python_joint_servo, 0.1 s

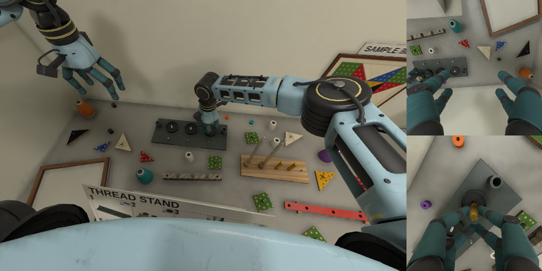R joints 84 3 -109 66 92 -70 -154, 497 23 63, 0 0 -100, -79 -62 0, 8, tips 18 -12 130, 19 12 130, -19 7 130, -19 -3 130. L joints 122 69 -107 109 -76 98 122, 435 317 313, 0 -1 -100, 13 99 -1, 80, tips 18 48 131, 19 -48 131, -19 -49 131, -19 48 131. Torso joints 737. Base. Head 5 59. Camera 122 8 622, 51 4 -86, 9 -100 0
right.servo_j([1.470, 0.046, -1.906, 1.152, 1.612, -1.221, -2.688])
right.gripper.move(0.008)
right.move_thumb(0.018, -0.012, 0.130)
right.move_index(0.019, 0.012, 0.130)
right.move_middle(-0.019, 0.007, 0.130)
right.move_ring(-0.019, -0.003, 0.130)
left.servo_j([2.122, 1.208, -1.867, 1.895, -1.320, 1.713, 2.121])
left.gripper.move(0.080)
left.move_thumb(0.018, 0.048, 0.131)
left.move_index(0.019, -0.048, 0.131)
left.move_middle(-0.019, -0.049, 0.131)
left.move_ring(-0.019, 0.048, 0.131)
torso.move(0.737)
base.move(0.000, 0.000, 0.000)
head.move(0.085, 1.028)

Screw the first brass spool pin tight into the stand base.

right.servo_j([1.460, 0.030, -1.898, 1.118, 1.613, -1.228, -2.496])
right.gripper.move(0.000)
right.move_thumb(0.018, 0.002, 0.124)
right.move_index(0.019, -0.008, 0.120)
right.move_middle(-0.019, -0.013, 0.118)
right.move_ring(-0.019, 0.018, 0.117)
left.gripper.move(0.081)
left.move_middle(-0.019, -0.048, 0.131)
